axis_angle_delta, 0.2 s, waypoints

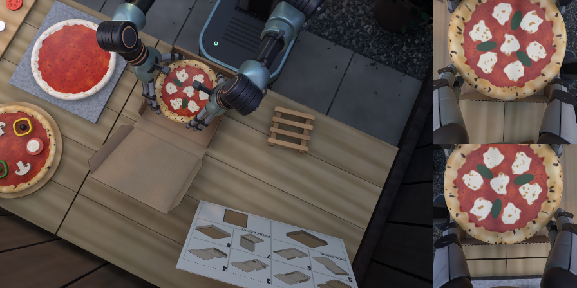R 570 -59 86, -1 42 -91, 100 0 -1, 126, tips 0 -83 141, 12 84 141, -12 79 144. L 572 57 86, -1 -42 -91, -100 0 1, 126, tips 0 84 141, 12 -83 142, -12 -79 144. Base. Camera 811 208 1086, -14 -7 -99, -43 90 0

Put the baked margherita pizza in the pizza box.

right position: 0.0 0.1 -0.7; rotation: -0.48 -0.18 0.86 0.1; thumb: 0.0 0.4 0.2; index: 0.0 -0.6 0.3; middle: 0.0 0.0 0.0
left position: -0.1 0.0 -0.7; rotation: -0.96 -0.11 -0.27 0.5; thumb: 0.0 -0.4 0.2; index: 0.0 0.4 0.2; middle: 0.0 0.0 0.1
